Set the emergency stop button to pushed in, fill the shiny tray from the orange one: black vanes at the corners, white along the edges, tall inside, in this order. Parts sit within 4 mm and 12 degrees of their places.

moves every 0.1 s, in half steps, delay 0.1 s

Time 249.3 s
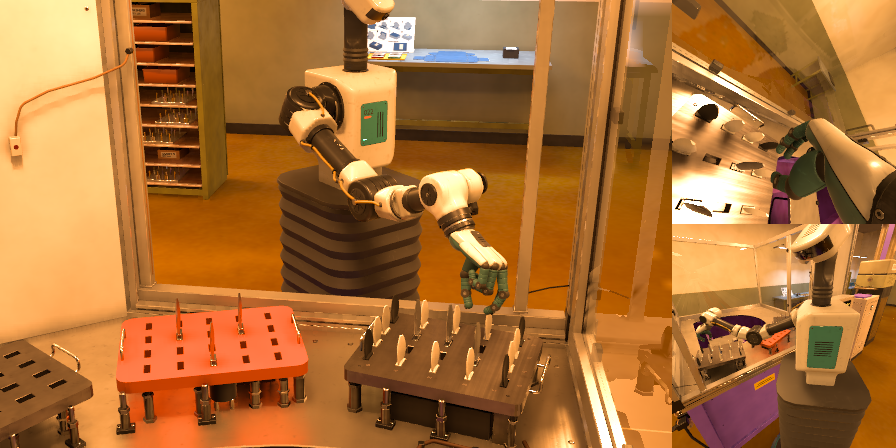C520 R567666586486596475581497441027t515526624i524568626m506567625r490540566l479539559e523644679

B500500451
B500500440
B500500433
B500500433
B500500438
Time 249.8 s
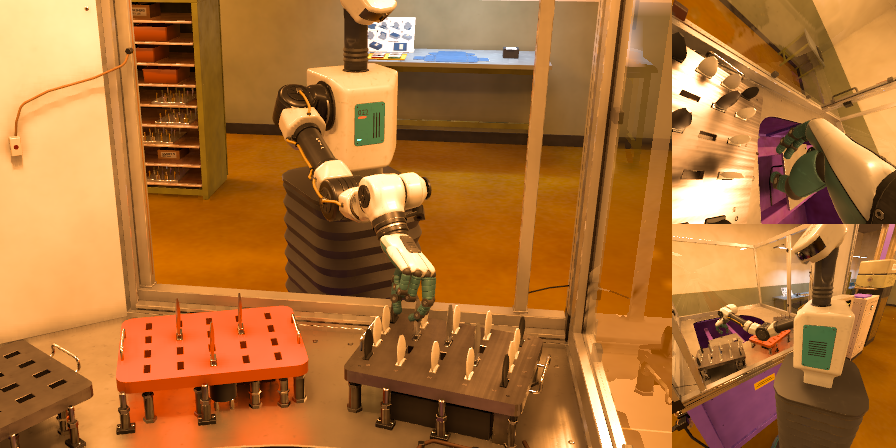C520 R529666579481596478568497426027t515526624i524568626m506567625r490540566l479539559e507645679

B500500448
B500500462
B500500479
hold
hold
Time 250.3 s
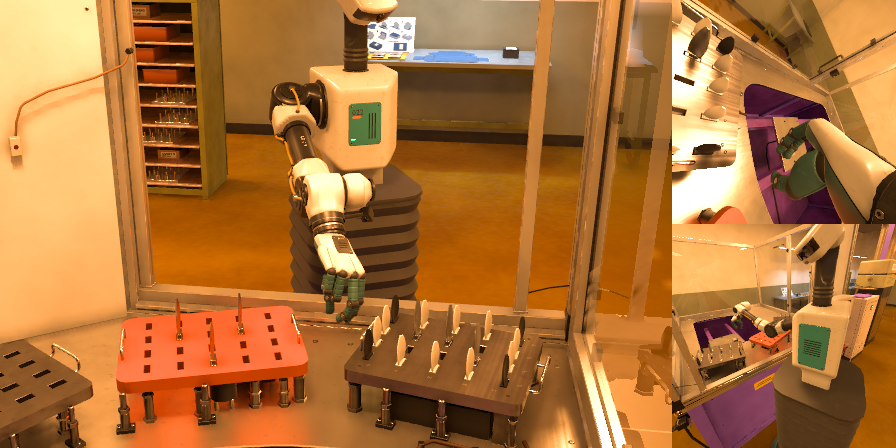C520 R502666579478596481556497417027t515526624i524568626m506567625r490540566l479539559e492644682

R499496504 B500500500
R485496511500494500500
R464498520500488500500
R434498531500480500500
R412500540500474502500
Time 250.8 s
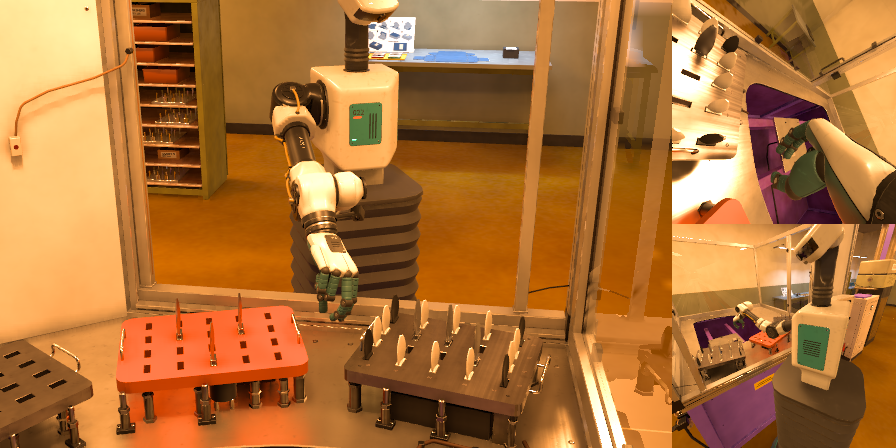C520 R498666581479596480561497421027t515526624i524568626m506567625r490540566l479539559e489647682

R398500544500470502500
R395502548501468502500
R397500548502468500500
R397500548502466500500
R395500548502466500500
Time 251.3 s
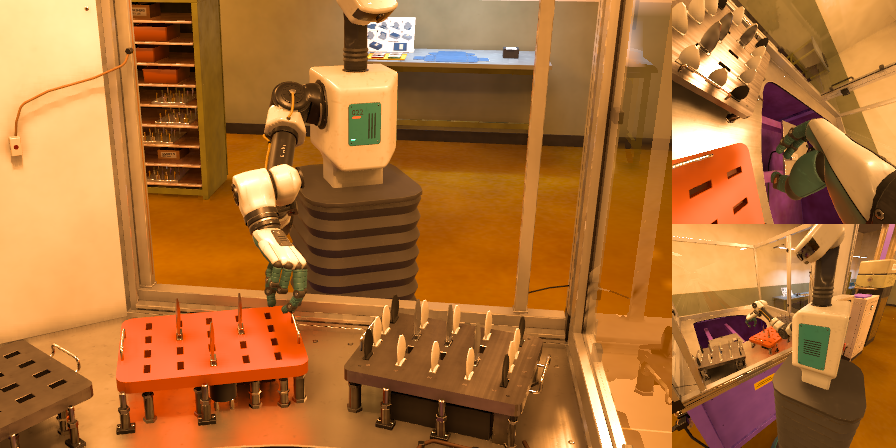C520 R473667591483595475579498438027t515526624i524568626m506567625r490540566l479539559e466656686

R395500548502466500500
R395500548502468500500
R396500546500468500500
R396500546500468500500
R395500548502468500500
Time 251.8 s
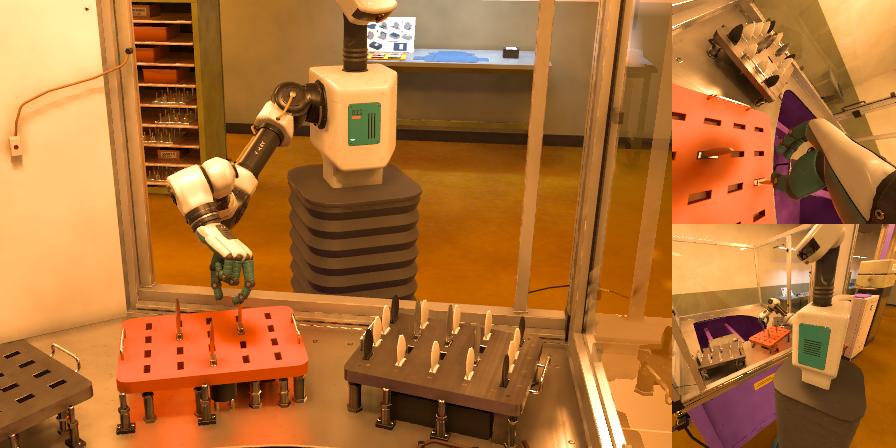C520 R448668602490595472593499463027t515526624i524568626m506567625r490540566l479539559e438653694

R397500548501468502500
R402500545501470502500
R421498536500474500500
R449496524500482500500
R476498515
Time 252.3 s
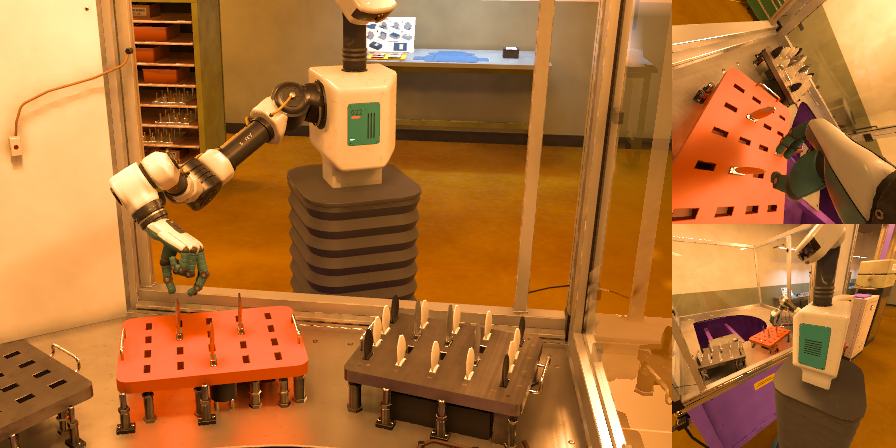C520 R425669611496595470599500487027t515526624i524568626m506567625r490540566l479539559e421643700

R492498508
hold
hold
hold
R503516503t500505500i500493499m500495500
R503538503
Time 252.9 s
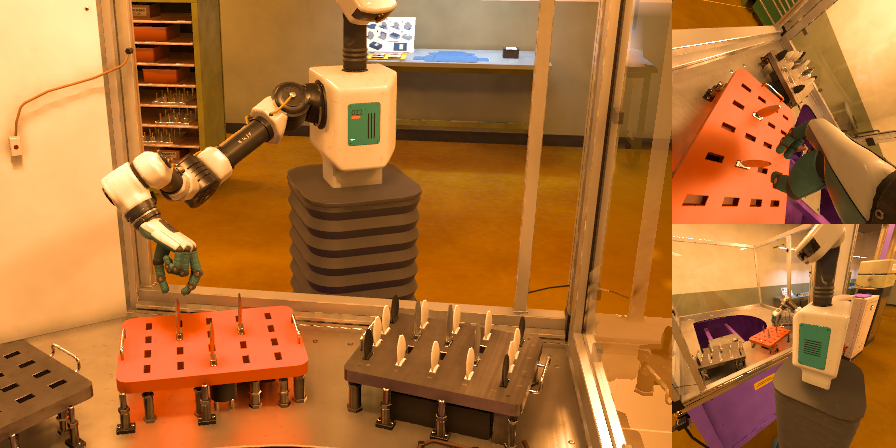C520 R423669612496595470599500489027t515526624i524568626m506567625r490540566l479539559e419642700

R503570503i500494500m500495500
R501584502500500500500t500504500i500495500m500495500
R503574503t500504500i500496500m500495500
R503550503t500504500i500494500m500495500
R501522502t500504500i500495500m500494500
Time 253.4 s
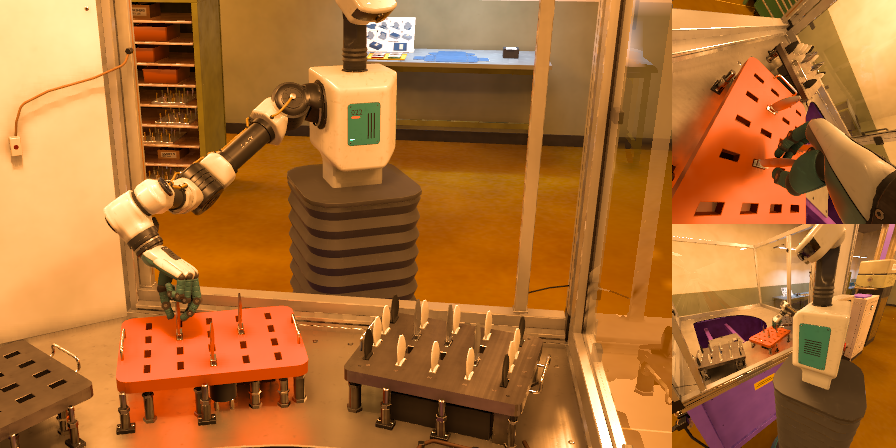C520 R423685612497596471599500489012t515532624i524559625m506560626r490540566l479539559e422647701

Rt500504500i500495500m500495500
Rt500504500i500495500m500494500
Rt500503499i499498499m500498499
Rt501508497i499497498m499497497r500500498l500500499
Rt502514495i498495497m499495496r500500497l501500497
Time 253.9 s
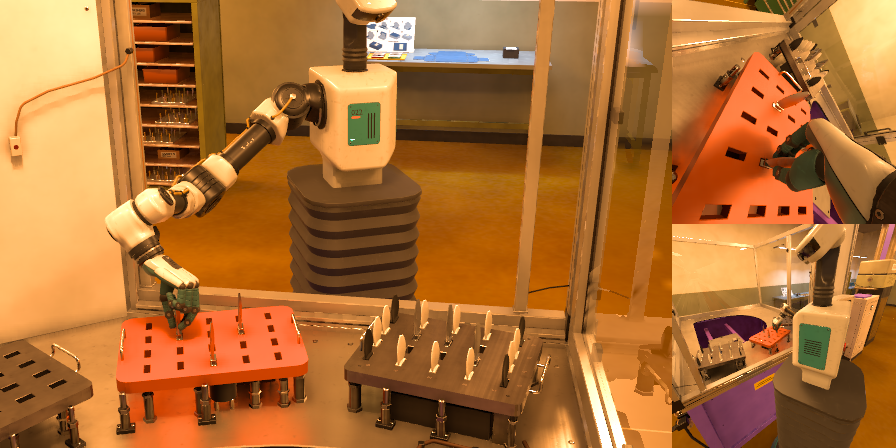C520 R423688612497596471599500489004t515535625i524553626m507554626r490540566l479539559e422648701

Rt502515495m499494497
Ri498493497r500500497
Rr500500497l501500497
R503494505t501512496m500493497
R503490505r500500497
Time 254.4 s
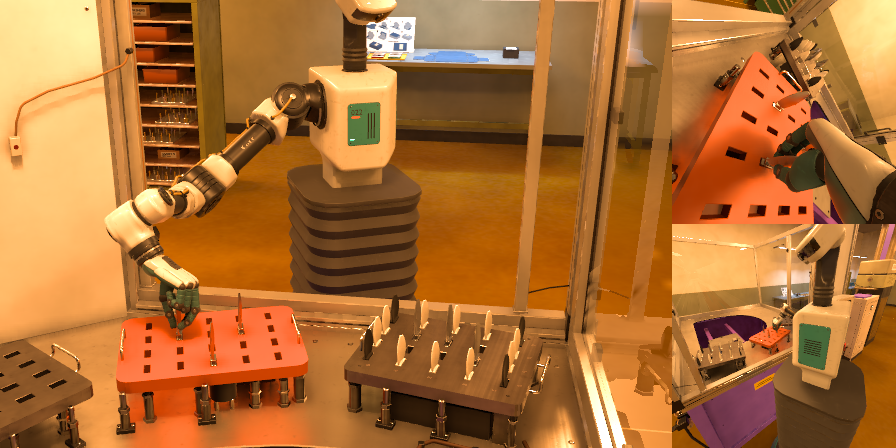C520 R423689612497596471599500489002t515537624i523554625m506554625r491540562l479539556e422648701

R503482505r499500497l500500498
R501466502
R501448502
R501418502i499493498r500501498l500501499
R505394503
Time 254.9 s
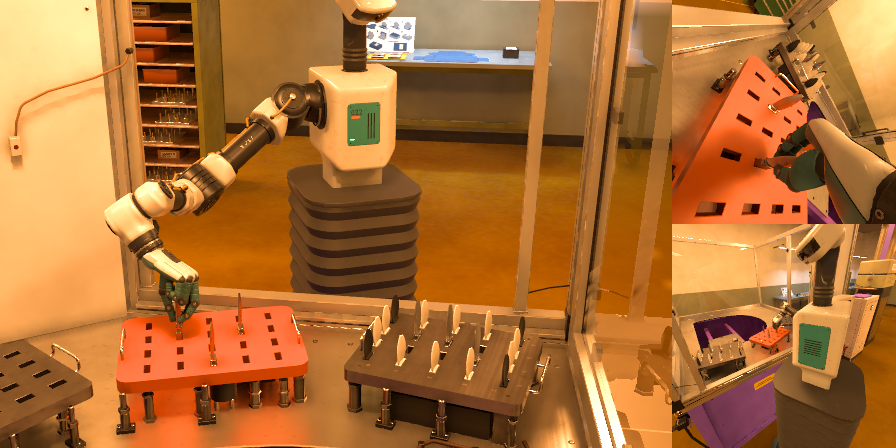C520 R423683612497596471599500489002t515537624i523553625m506554625r490540558l479539553e421646701

R516382502500502500500
R534390502500504500500r500502499l500501499
R566416498500508500500
R595444493500510498500
R616472490500514498500
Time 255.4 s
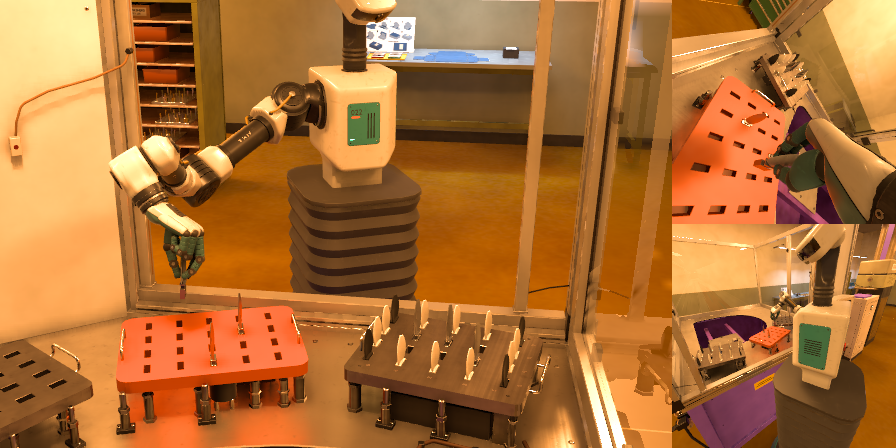C520 R429659612496595471599500486002t515537624i524553626m506554625r490542556l478541551e421641698

R620488489499514498500
R622496490498514500500
R620498489499514498500
R620496491499514498500
R620496491499516498500
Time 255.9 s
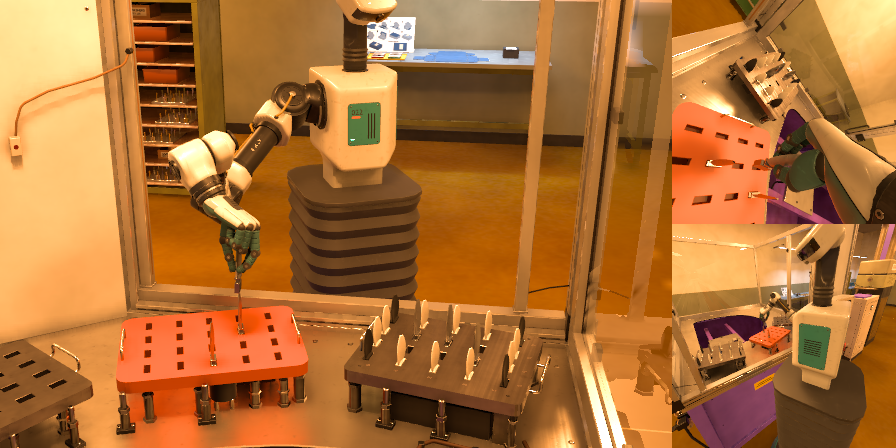C520 R457656608494595471597499475002t515537624i524553626m506554625r490542556l478541551e436651693

R620494491498516500500
R622496490500514500500
R622496490500514500500
R622496490498514500500
R620496491498514500500
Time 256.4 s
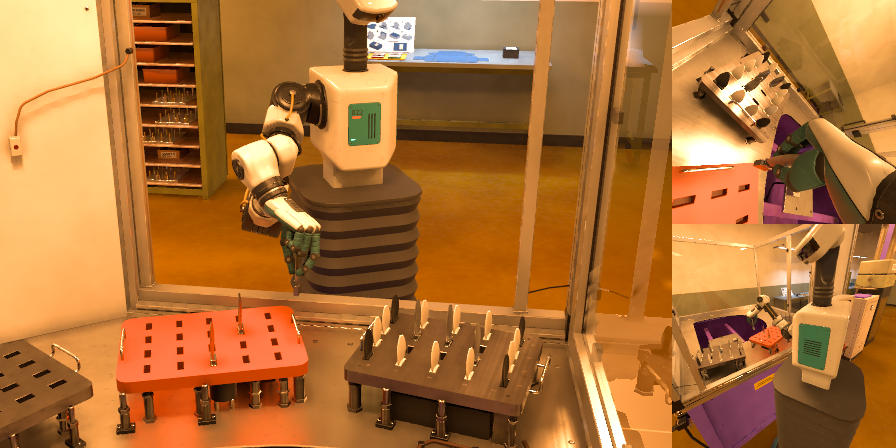C520 R486656605491596472593498463002t515537624i524553626m506554625r490542556l478541551e464658688

R620494491498514500500
R618494490498514500500
R620496491498516500500
R620500491498516500500
R615506492498514500500
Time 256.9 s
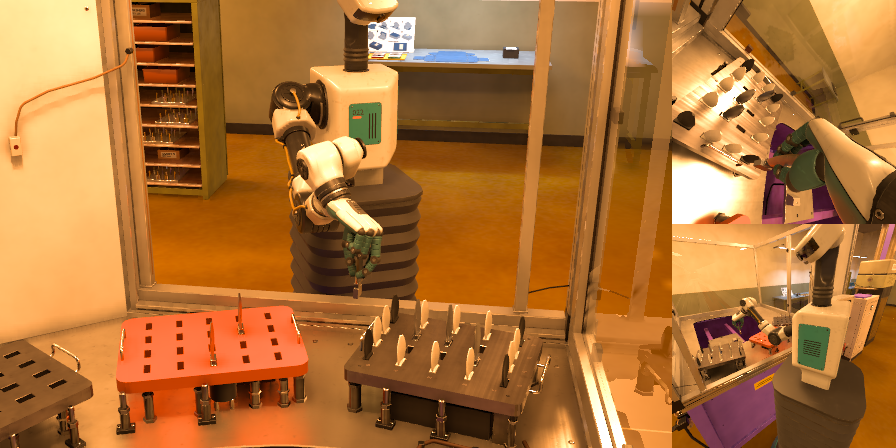C520 R515656602489595472587496451002t515537624i524553626m506554625r490542556l478541551e494655689

R599528492498512500500
R578554495498510500500
R546580497
R520588501
R503578503t500513495m500494497r499501499l500501500
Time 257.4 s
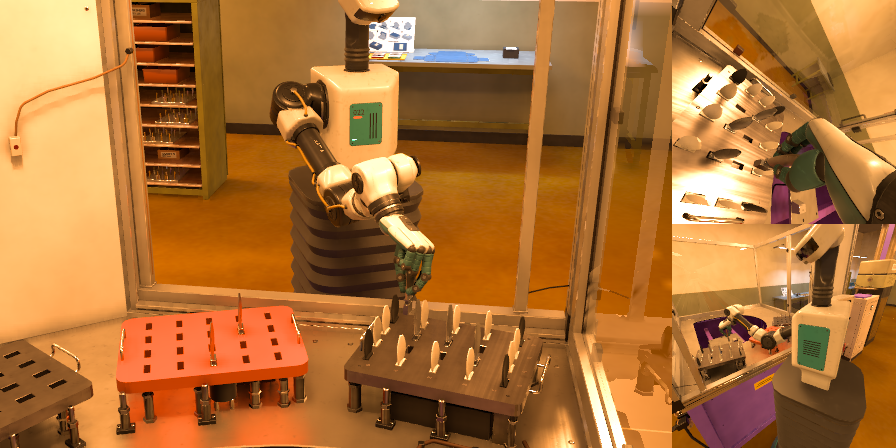C520 R537666600486595473582496443002t515537624i524553626m506554625r490542556l478541551e509654694

R501558504
R501530502
hold
hold
R501496504
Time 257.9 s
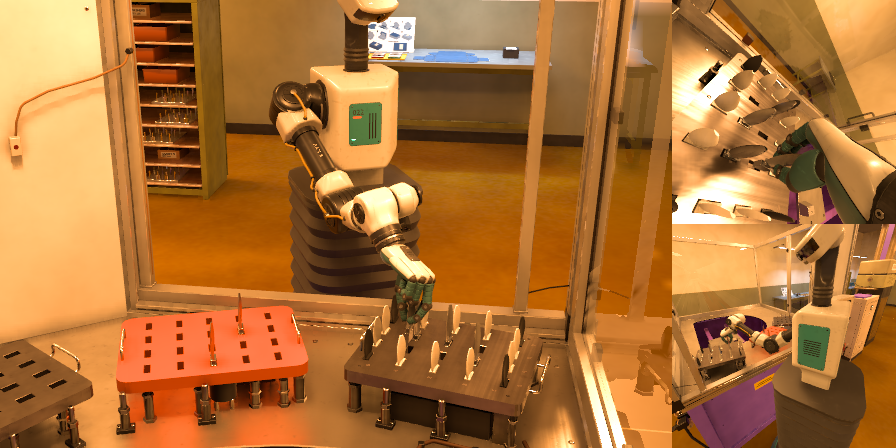C520 R538679600486595473582496443002t515537624i524553626m507554625r490543556l478542551e508658698

hold
R500500502501498496500
R498508500502496490500
R497514497503496488500
R499514498
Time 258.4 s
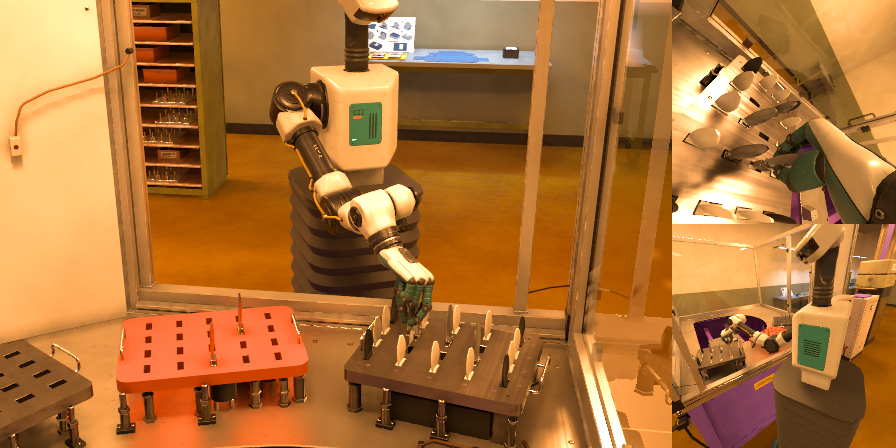C520 R537681600491596474583493445002t515537624i524553626m507554625r490543556l478542551e507659697

R500510498
R502508499
R502506499
R502504500
R500502502
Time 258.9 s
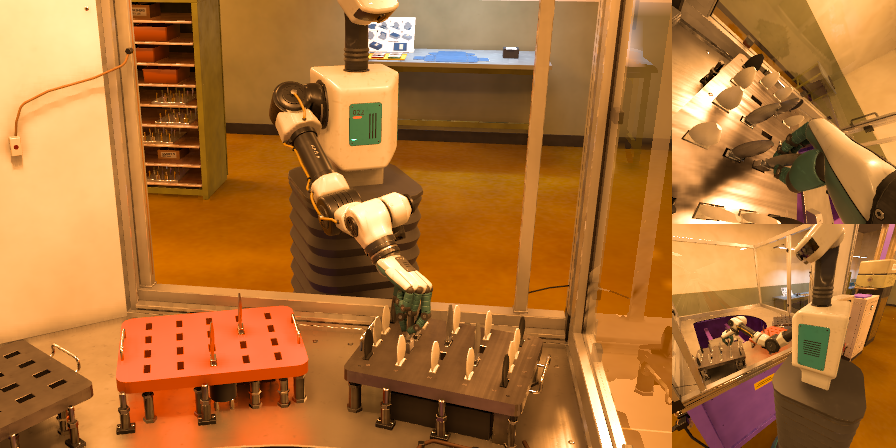C520 R537684599493596474583492445002t515537624i524553626m507554625r490543556l478542551e505660697

hold
hold
hold
R503506505
R503516505
R503520505
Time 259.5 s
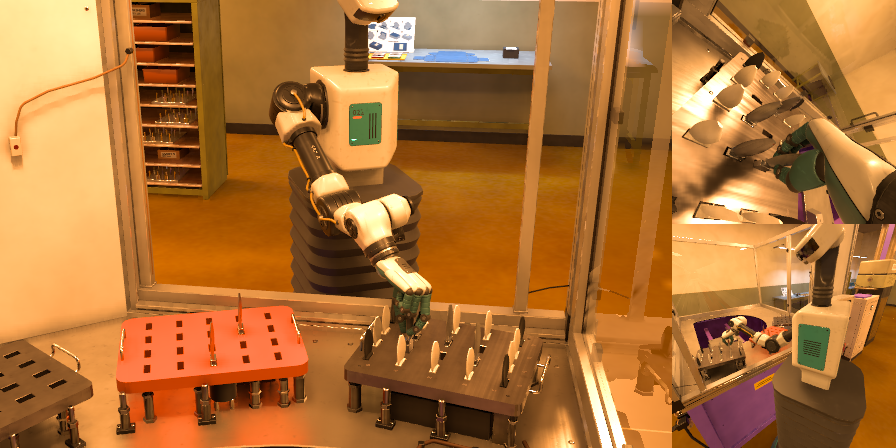C520 R537685599493596474583492445002t515537624i524553626m507554625r490543556l478542551e505660697

R501510502
R501504502
hold
hold
hold
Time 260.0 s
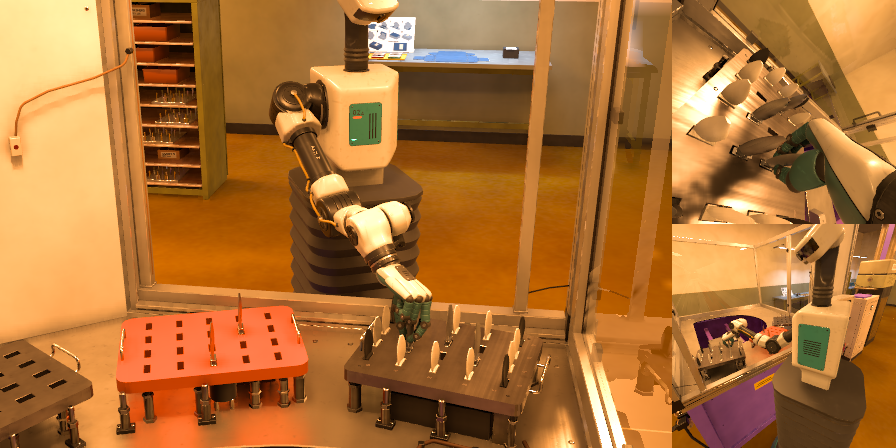C520 R537689599493596474583492445002t515537624i524553626m507554625r490543556l478542551e505661698

Rt500509497i499495498m499495498
R503496503t500503499i500498499m500498499
R504494501t500499500i500501500m500501500
R504490501t500497500i500503500m500503500
R502472500t500495500i500505500m500505500
R501450502t500488500i499514500m500513500r500498504l501498503
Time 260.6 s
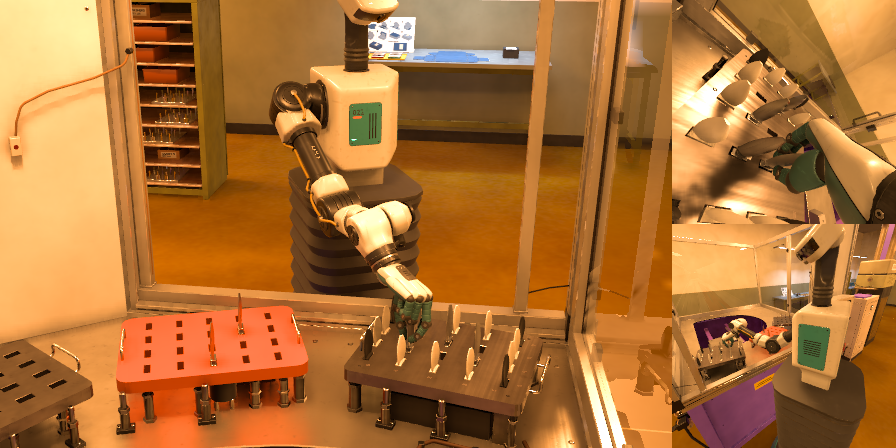C520 R538688598493596474583492445005t515535624i524555626m507556626r490543556l478542551e505661698

R501416502t500491500i500512500m500511500r500499504l500499502
R497396505t500496500i500508500r500498507l501498505
R468406511500494500500m499502500
R431434520501488502500r500500504
R399470526501484504500r500500502l500500502
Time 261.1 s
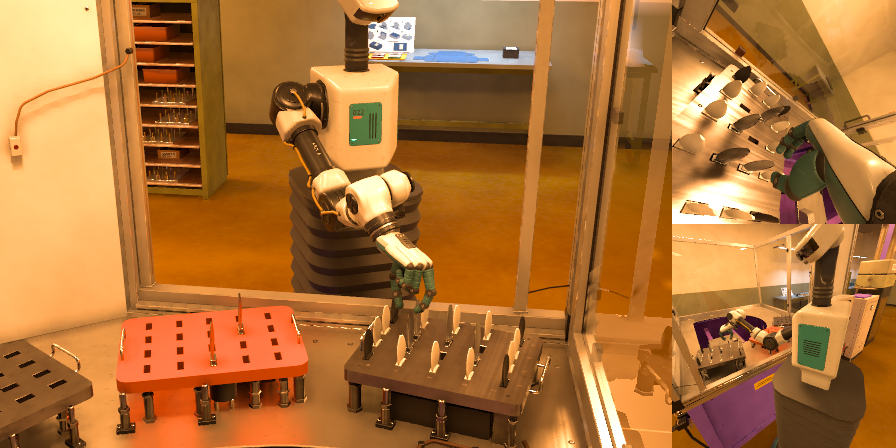C520 R536670599493596474584491446027t515526624i524567625m507568625r490541562l478539556e505656694

R385490529501482504500r500500502l500500502
R379504531501480504500
R381504532501480504500r500500502l500500502
R383504532501480504500l501500501
R383502532501480504500
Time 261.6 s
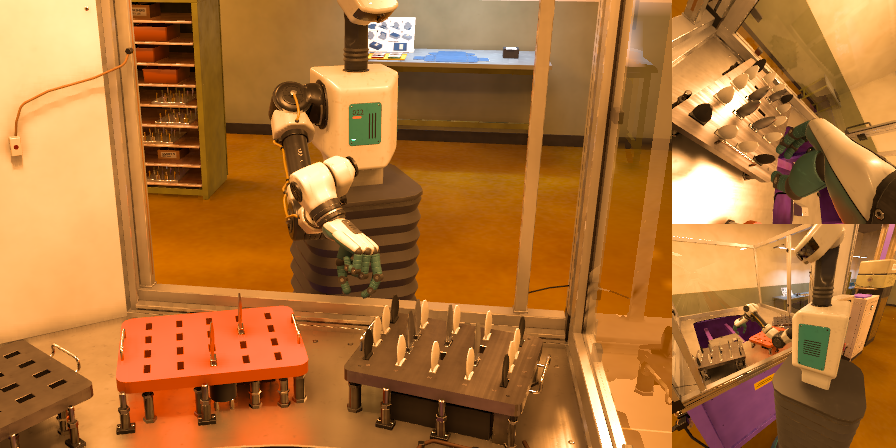C520 R509667605494596473591494459026t515527624i524567625m506568625r490541565l478539559e484663692

R381504532501480504500
R381504532501480502500
R381502532500482502500
R379500531499482504500
R381502532501480504500
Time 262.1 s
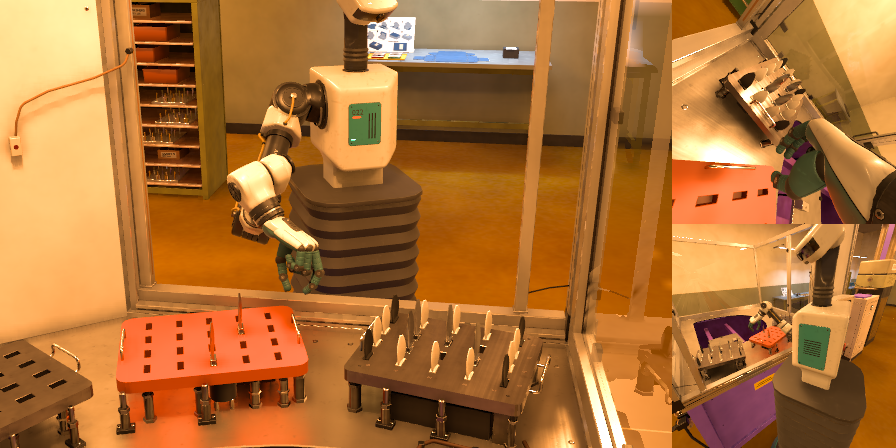C520 R480668612495596471597497475026t515527624i524567625m506568625r490541566l479539559e451663696

R387502529501480504500
R407500524500484502500
R436498517500490502500
R467496510
R490498506
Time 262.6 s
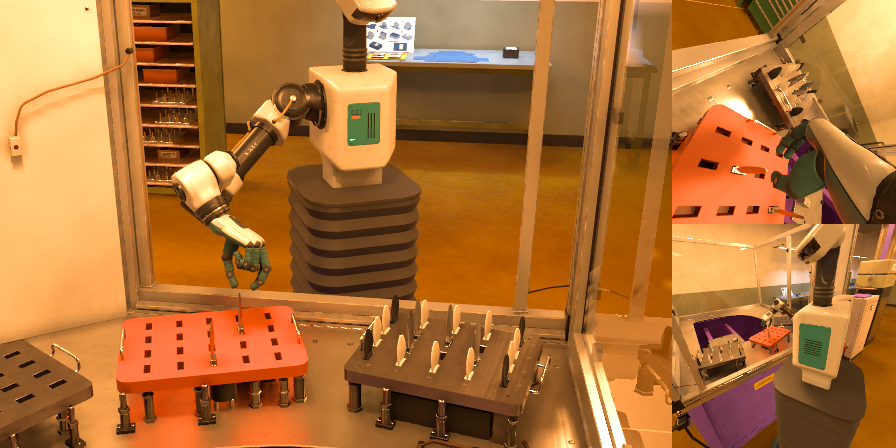C520 R455669618497595470599500488026t515527624i524567625m506568625r490541566l479539559e425654704

hold
hold
hold
hold
hold
R502496500
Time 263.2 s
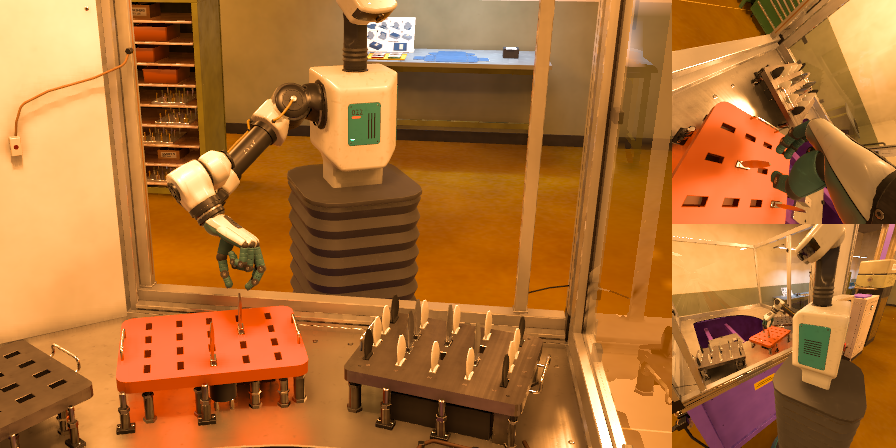C520 R453669618497596471599500489026t515527624i524567625m506568625r490541566l479539559e424653705

hold
R502498500
hold
hold
hold
R501516502t500504500i500495500m500495500
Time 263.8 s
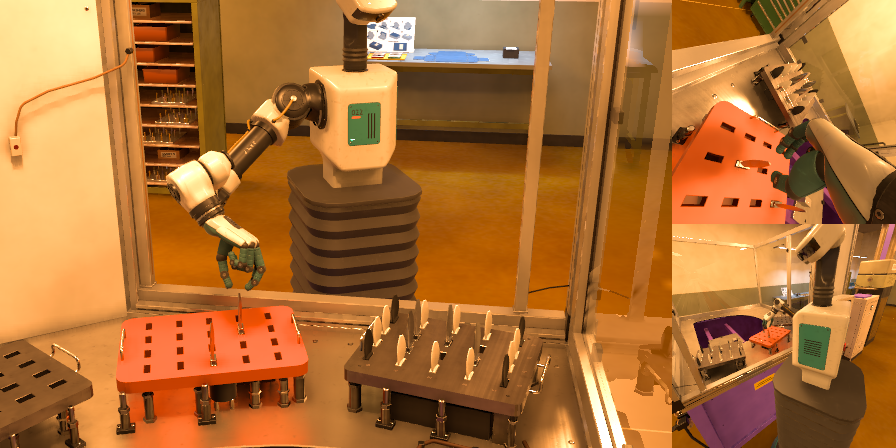C520 R453670618497596471599500489026t515527624i524567625m506568625r490541566l479539559e424653704

R501538502
R501568502i500494500m500495500
R501584504t500503501i500494500m500494500
R503574505t500503501i500494500m500495500
R501550502t500504500i500494500m500494500
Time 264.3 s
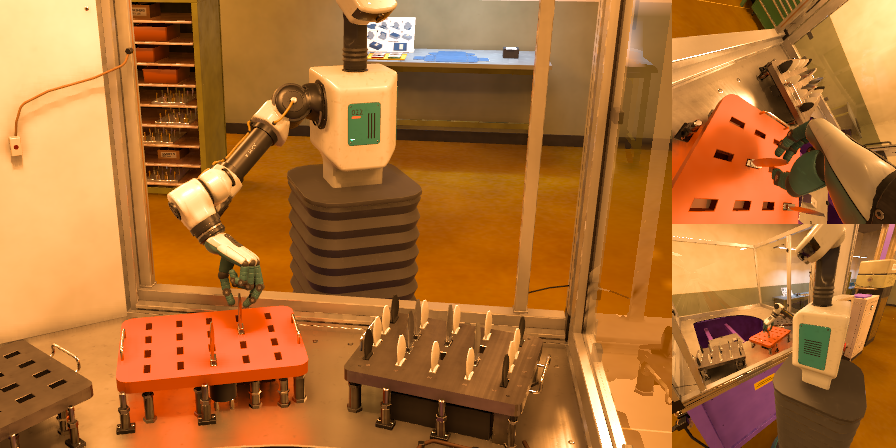C520 R453681618497596471599500489016t515531624i524561626m506562626r490541566l479539559e425657707

R501522502t500506500i500494500m500494500
Rt500506500i500494500m500494500
Rt500505500i500495500m500494500
Rt500504499i499498499m500498499
Rt501510496i498496498m500496497r500500498l500500499
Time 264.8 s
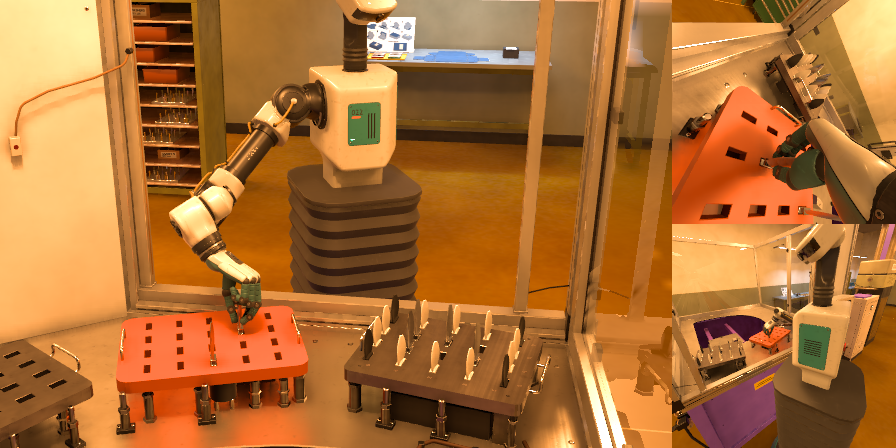C520 R453688618497596471599500489004t515535625i525553626m506555627r490541566l479539559e426660709

Rt502515494i498494497m500494495r500500497l500500497
Rt502515494i498493497
Rt501515495i498491497m499492496r500500497
Rr500500497l501501498
R501494502l501501498
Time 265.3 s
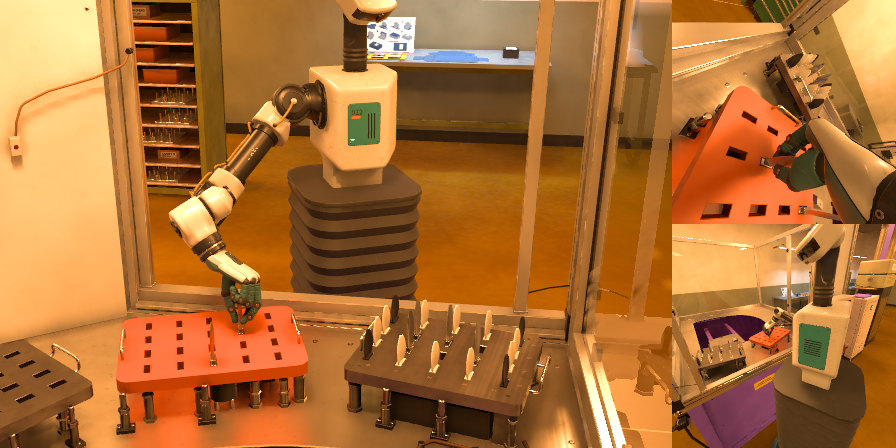C520 R453689618497596471599500489002t515537624i524553626m507554625r490541563l479539556e426660709

R501490502r500500497l501501498
R502482500t502515495i498492497l500500498
R502468500
R501454502r500501497l500500498
R501426502
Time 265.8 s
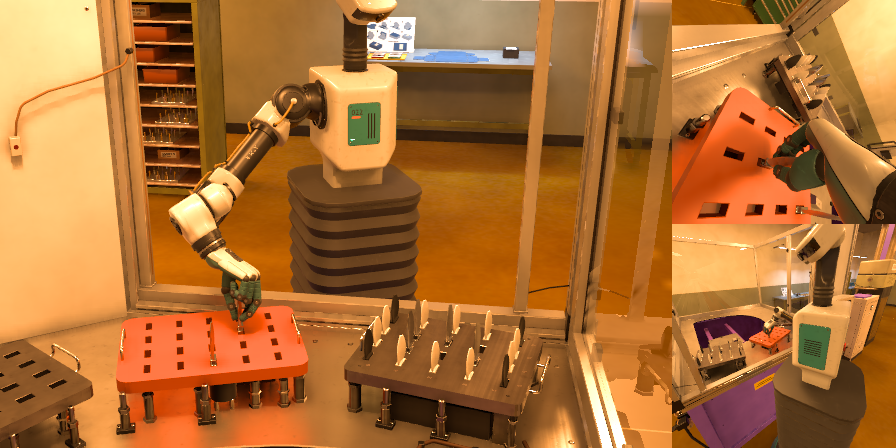C520 R453686618497596471599500489002t515537624i524553626m506554625r490541559l479540553e426659708

R501402502
R501386502m500493497r500501498l500501499
R503390503
R503410503
R503438503
